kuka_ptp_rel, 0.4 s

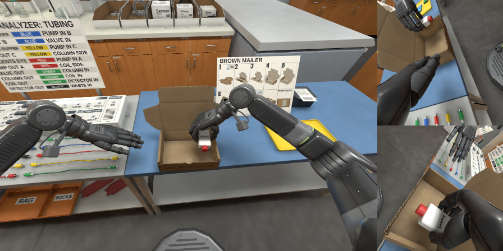R joints 58 35 -55 97 87 -76 -39, 451 -83 914, 0 0 -100, 4 100 0, 41, tips 15 18 125, 21 74 125, 4 74 125, -13 73 122, -28 72 109. L joints 39 60 -35 112 89 -79 -37, 392 253 923, -3 9 -100, -27 96 9, 30, tips 55 -104 74, 26 -144 97, 4 -153 102, -18 -145 97, -39 -120 88. Torso joints 305. Base. Head -3 46. Camera 88 -3 1395, 67 -4 -74, -5 -100 0

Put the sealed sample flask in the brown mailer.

R: PTP_REL {A1 -4.23, A2 -3.48, A3 -3.24, A4 -7.61, A5 -2.59, A6 5.65, A7 -6.85}
R: GRIP(26.0)
L: PTP_REL {A1 -0.30, A2 -0.04, A3 -0.13, A4 -0.11, A5 -0.18, A6 0.26, A7 -0.18}
L: GRIP(29.1)
SET_torso({t1 2.3})
